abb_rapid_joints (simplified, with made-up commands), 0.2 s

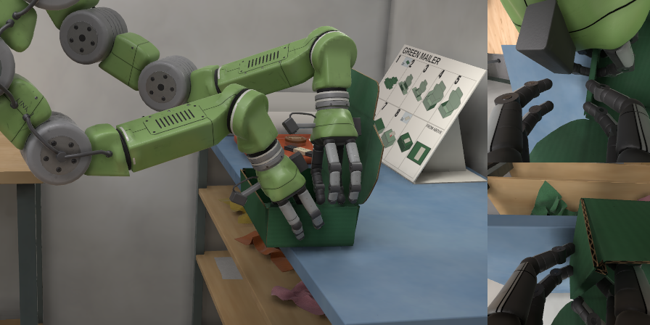R joints -11 -37 65 77 21 -87 -57, 523 -133 39, 53 3 -85, -5 100 0, 6, tips 18 3 143, 18 24 144, -18 21 144, -18 1 143. L joints -28 34 17 61 153 127 78, 565 -147 105, 1 -35 -94, 2 94 -35, 46, tips 19 31 147, 18 -31 147, -18 -31 147, -18 30 147. Torso joints 738. Base. Camera 94 -1412 531, 22 94 -27, 97 -22 5
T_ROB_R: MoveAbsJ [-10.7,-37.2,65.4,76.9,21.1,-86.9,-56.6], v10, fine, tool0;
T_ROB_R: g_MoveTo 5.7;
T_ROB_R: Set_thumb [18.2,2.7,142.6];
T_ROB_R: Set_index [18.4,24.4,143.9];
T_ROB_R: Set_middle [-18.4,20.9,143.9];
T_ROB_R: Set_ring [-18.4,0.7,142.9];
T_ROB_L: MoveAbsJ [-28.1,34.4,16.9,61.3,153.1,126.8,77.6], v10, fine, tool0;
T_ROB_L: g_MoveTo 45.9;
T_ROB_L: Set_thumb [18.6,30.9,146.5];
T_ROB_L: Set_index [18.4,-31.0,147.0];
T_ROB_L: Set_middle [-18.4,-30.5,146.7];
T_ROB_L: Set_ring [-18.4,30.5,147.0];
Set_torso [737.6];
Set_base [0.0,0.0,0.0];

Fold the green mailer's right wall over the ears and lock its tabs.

T_ROB_R: g_MoveTo 11.6;
T_ROB_R: Set_thumb [18.2,0.7,143.6];
T_ROB_R: Set_index [18.4,30.4,144.9];
T_ROB_R: Set_middle [-18.4,15.9,141.9];
T_ROB_R: Set_ring [-18.4,1.7,142.9];
T_ROB_L: MoveAbsJ [-28.0,34.1,16.1,61.2,154.1,125.1,78.0], v40, fine, tool0;
T_ROB_L: g_MoveTo 45.6;
T_ROB_L: Set_thumb [19.1,31.3,147.2];
T_ROB_L: Set_index [18.4,-31.0,147.1];
T_ROB_L: Set_middle [-18.4,-30.1,147.6];
T_ROB_L: Set_ring [-18.4,30.2,147.0];
Set_base [0.1,0.0,0.0];
